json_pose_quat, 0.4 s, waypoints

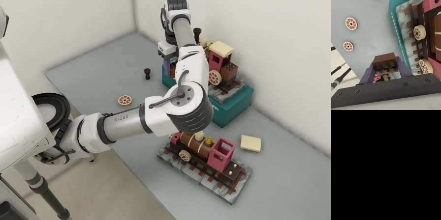R 701 94 218, 1 -1 -100, 100 -3 1, 54. Base. Camera 240 -483 813, 39 54 -74, 81 -59 0
{"arm": {"position": [0.701, 0.094, 0.218], "rotation": [0.004, 0.719, 0.695, 0.000], "gripper": 0.054}, "base": [0.000, 0.000, 0.000]}

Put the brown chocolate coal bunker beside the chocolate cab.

{"arm": {"position": [0.687, -0.057, 0.217], "rotation": [0.005, 0.670, 0.742, 0.000], "gripper": 0.044}}
